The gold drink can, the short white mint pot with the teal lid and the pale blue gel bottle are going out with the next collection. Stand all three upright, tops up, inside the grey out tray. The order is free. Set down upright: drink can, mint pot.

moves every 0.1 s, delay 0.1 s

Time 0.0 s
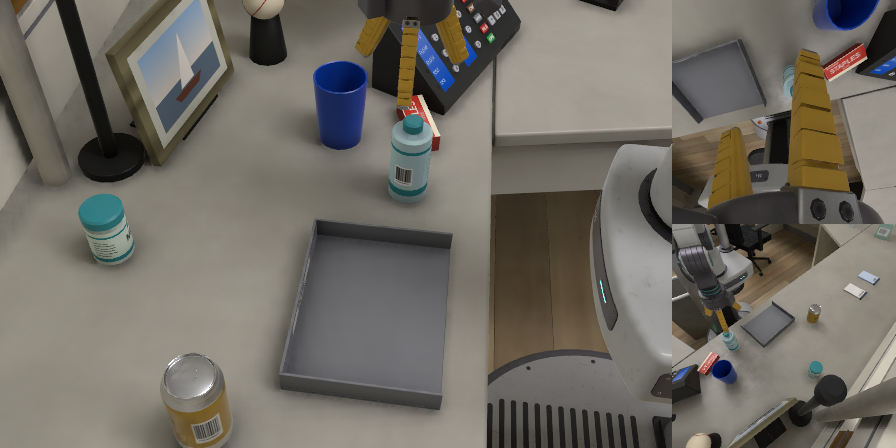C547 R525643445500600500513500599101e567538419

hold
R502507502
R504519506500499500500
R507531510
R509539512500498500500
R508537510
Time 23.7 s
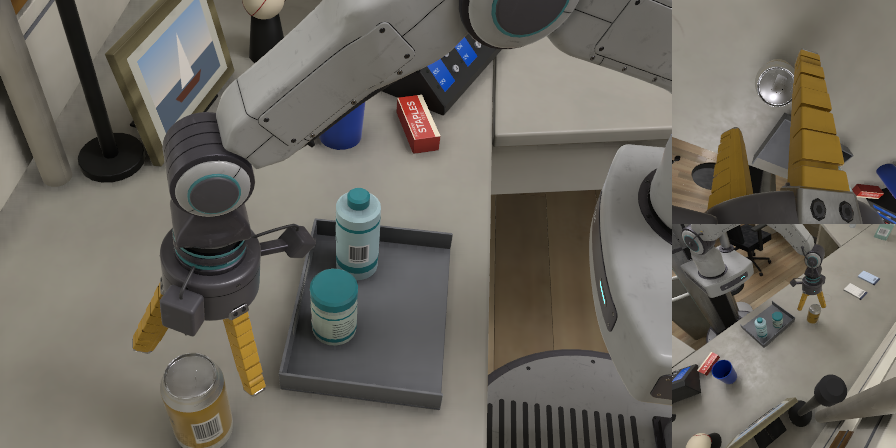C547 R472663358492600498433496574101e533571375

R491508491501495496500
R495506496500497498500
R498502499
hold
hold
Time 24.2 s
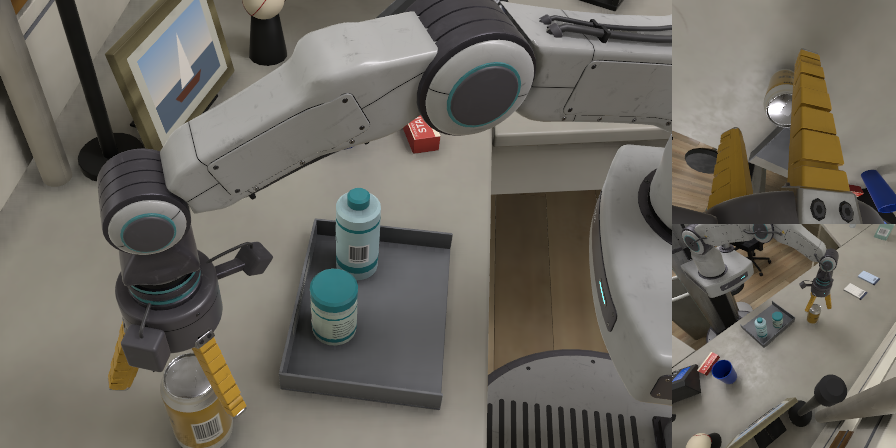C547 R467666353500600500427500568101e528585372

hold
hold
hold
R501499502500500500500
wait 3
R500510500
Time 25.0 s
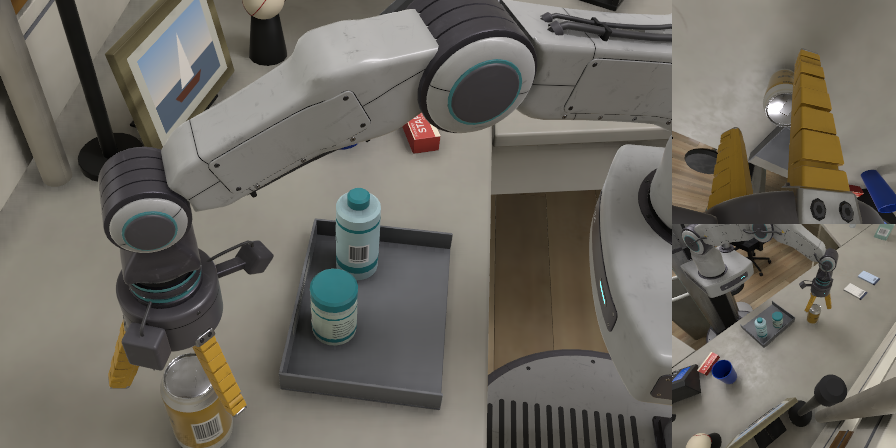C547 R467666354500600500427500568101e528585372

R500521500
R500527500
R499526500500500500487
R500522500
R500516501
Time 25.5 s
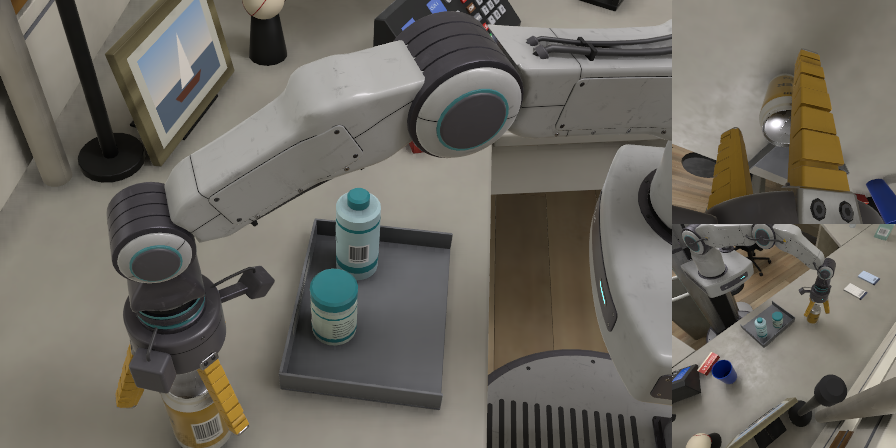C547 R467677353500600500427500568101e526592372

R500508501
hold
hold
R501499501500500501460
R501499501500500500460
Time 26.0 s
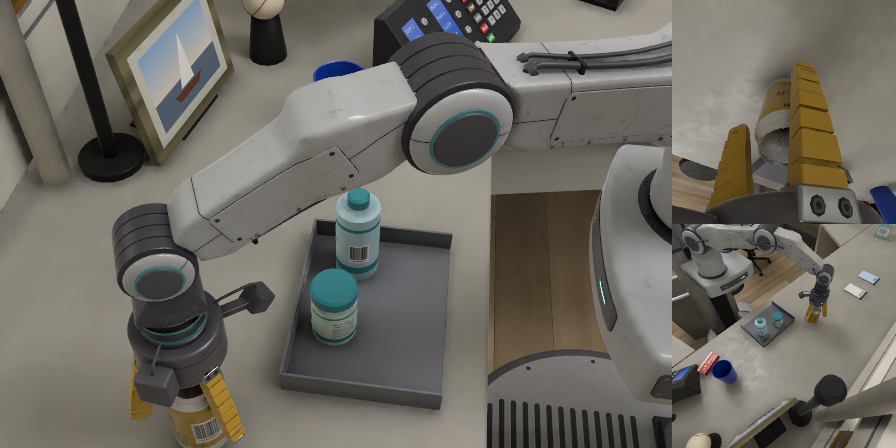C547 R467681353500600500427500568088e525595371

R500499501500500500460
R500500501500500500460
R501499501500500500460
R501499500500500500460
R501499500500500500490
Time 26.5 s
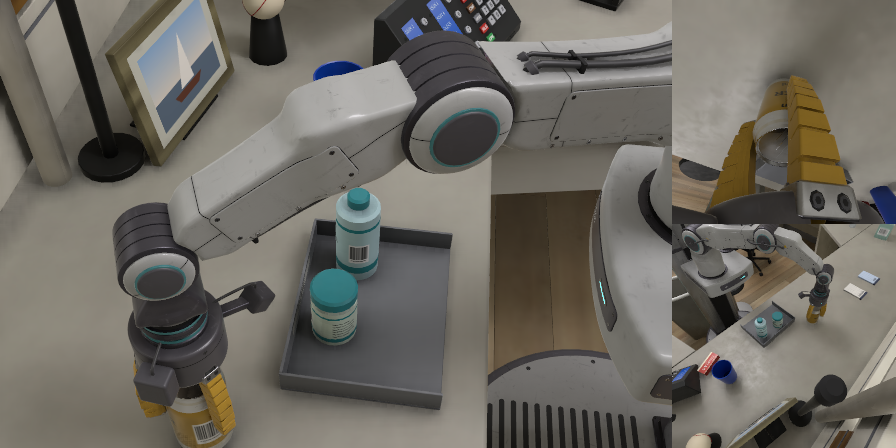C547 R467681353500600500427500568064e526595372

R500499500500500500490
R500497501500500500490
R501489501
R501479501
R501471502
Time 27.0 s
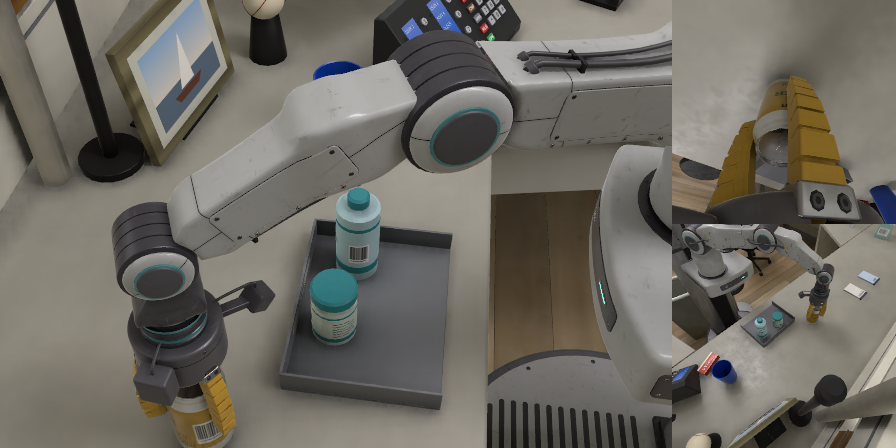C547 R467679353500600500427500568063e526592372

R502471503
R502480502
hold
hold
hold
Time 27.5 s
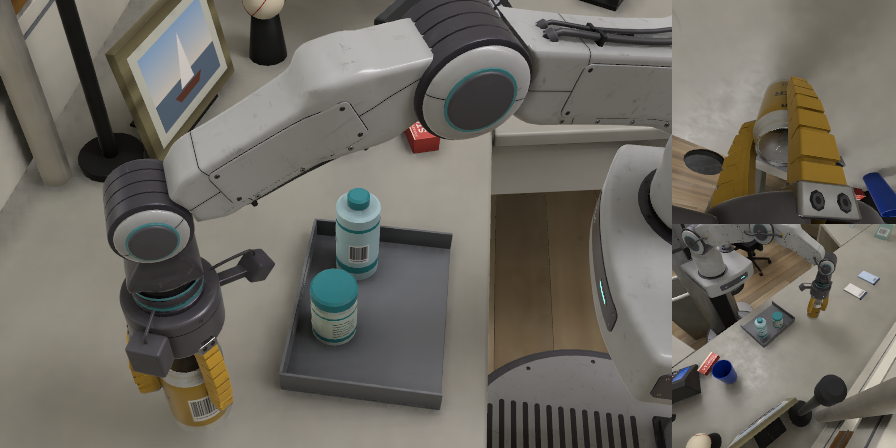C547 R467669354500600500427500568063e527586372

R507490503
R516482507
R528480512500501501500
R538482516
R543484518500501499500
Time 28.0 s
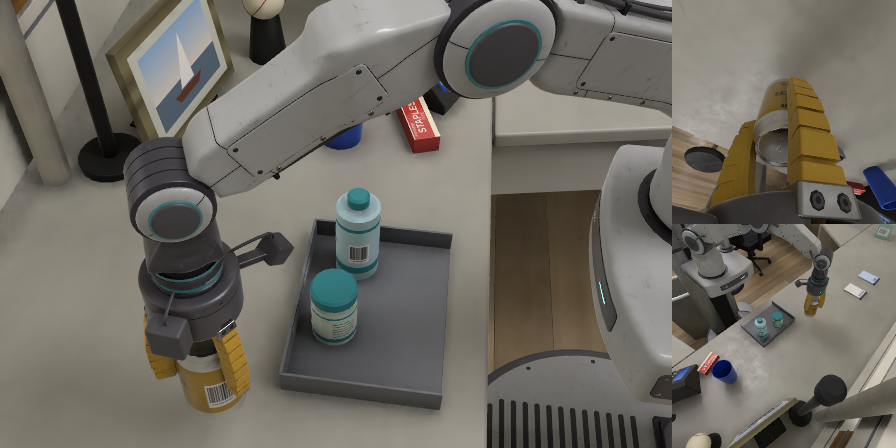C547 R474665356500600500427500568063e532574374

R546486519500501499500
R547487519500502499500
R548487519
R548489520500502499500
R548492520500502499500
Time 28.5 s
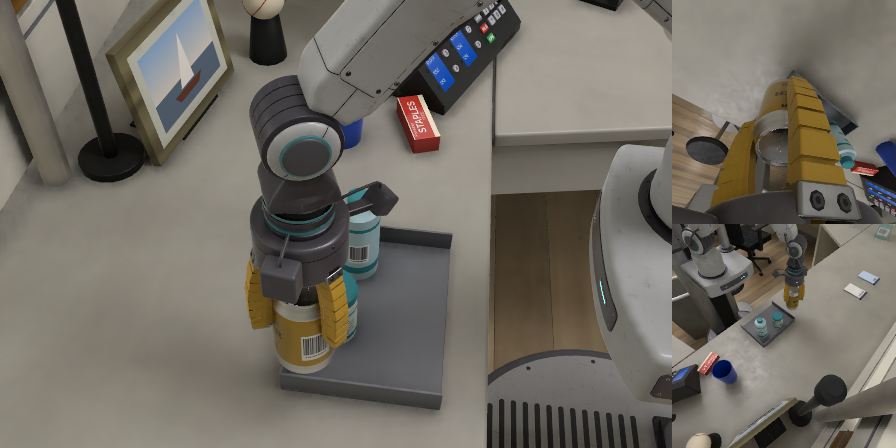C547 R498657366499600500429499570063e546551380

R546500519500502499500
R542511517500502499500
R530526512
R516538507
R506542503
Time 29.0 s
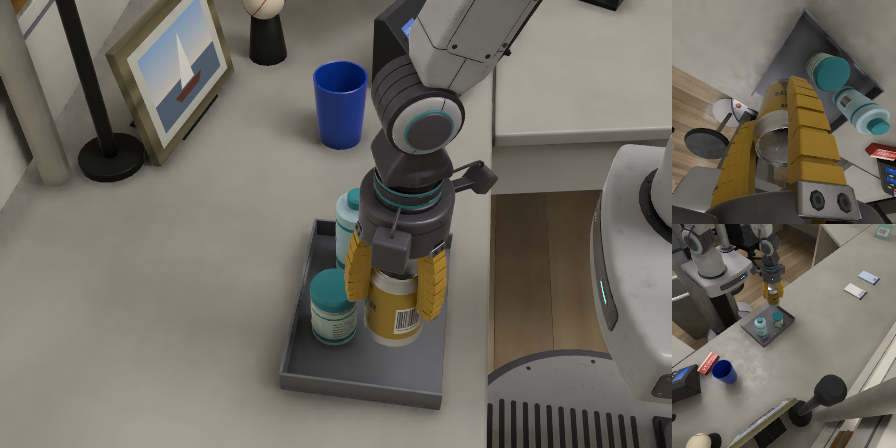C547 R521662375499600500431499573063e554543384

R502537502500501499500
R501527502
R500517501
R500508501
hold
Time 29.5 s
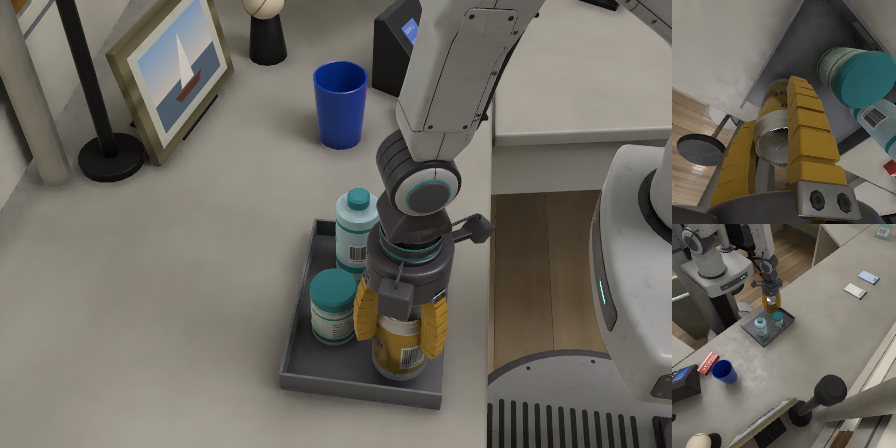C547 R522680376500600500432500573063e542556381

hold
R500501501500500500522
hold
hold
hold
hold
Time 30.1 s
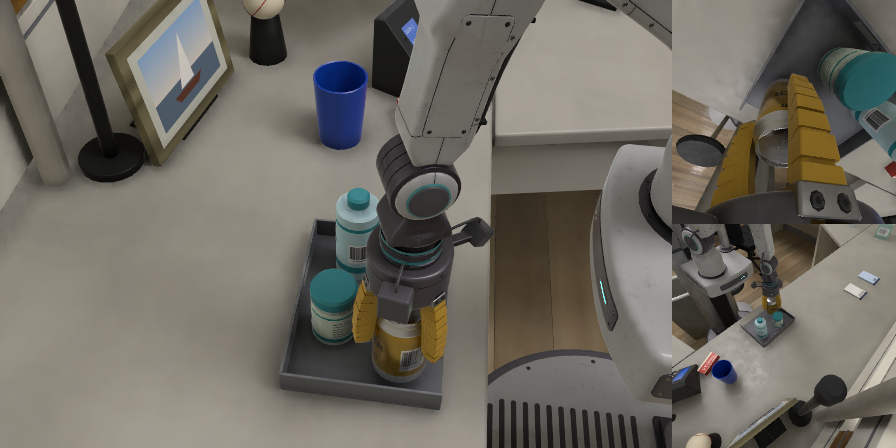C547 R522681376500600500432500573071e541556381

R500499501
R500494501
R500483501
R500469501
R499456501
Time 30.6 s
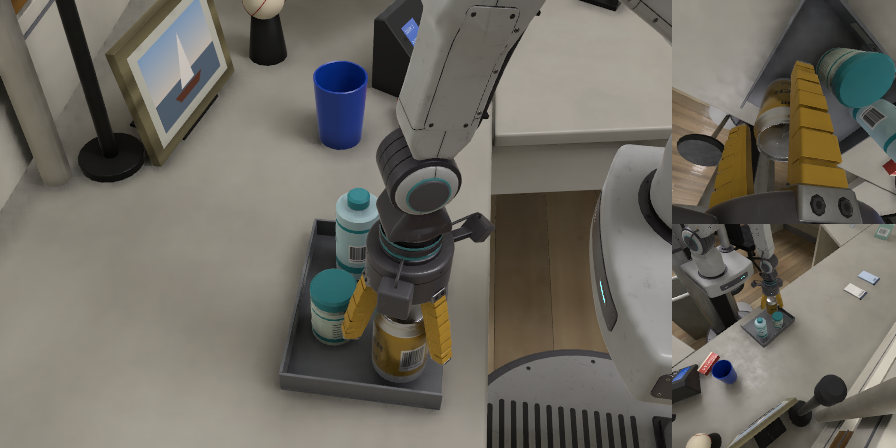C547 R522677376500600500432500573087e543554381

R499449501
R500450501
R500456501500500500514
R500467501
R500479501
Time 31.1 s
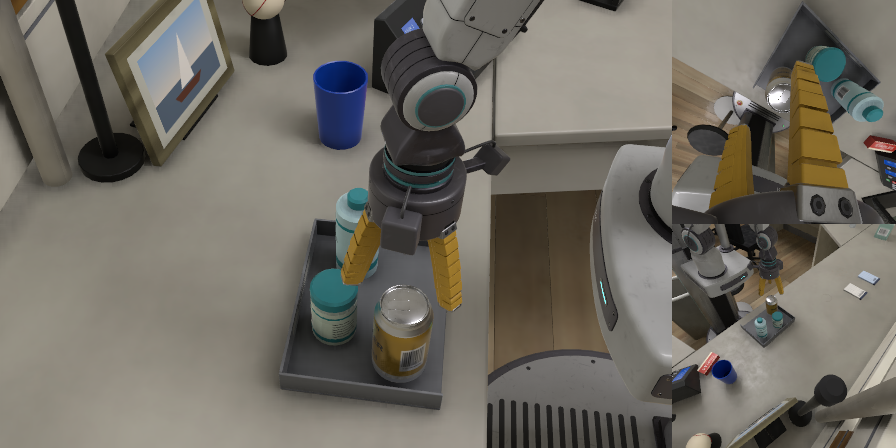C547 R522652376499600500432500573087e561538386

R499491501
R499498501
hold
hold
hold
